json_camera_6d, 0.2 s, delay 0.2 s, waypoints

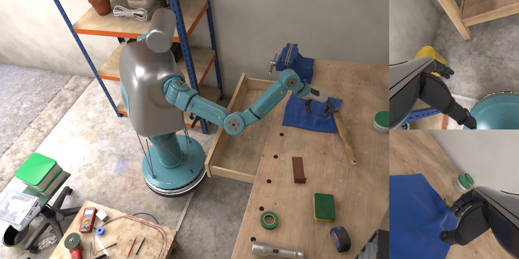R 524 -75 1283, 27 68 68, 93 -1 -36, 47, tips 15 16 124, 22 78 125, 4 77 125. L 40 -31 1893, -9 72 69, -92 21 -34, 96, tips 15 12 123, 21 -106 124, 4 -106 125. Camera 1960, -17 -63 -76
{"right": {"position": [0.524, -0.075, 1.283], "rotation": [0.240, -0.729, 0.641, 0.932, -0.011, -0.361], "gripper": 0.047, "thumb": [0.015, 0.016, 0.124], "index": [0.022, 0.078, 0.125], "middle": [0.004, 0.077, 0.125]}, "left": {"position": [0.040, -0.031, 1.893], "rotation": [0.389, 0.663, -0.640, -0.916, 0.208, -0.342], "gripper": 0.096, "thumb": [0.015, 0.012, 0.123], "index": [0.021, -0.106, 0.124], "middle": [0.004, -0.106, 0.125]}}

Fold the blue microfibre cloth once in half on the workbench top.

{"right": {"position": [0.509, -0.081, 1.295], "rotation": [0.243, -0.775, 0.583, 0.935, 0.027, -0.354], "gripper": 0.047, "thumb": [0.015, 0.015, 0.124], "index": [0.022, 0.078, 0.125], "middle": [0.004, 0.078, 0.125]}, "left": {"position": [0.040, -0.031, 1.893], "rotation": [0.390, 0.664, -0.638, -0.916, 0.214, -0.339], "gripper": 0.096, "thumb": [0.015, 0.012, 0.123], "index": [0.021, -0.106, 0.124], "middle": [0.004, -0.106, 0.125]}}
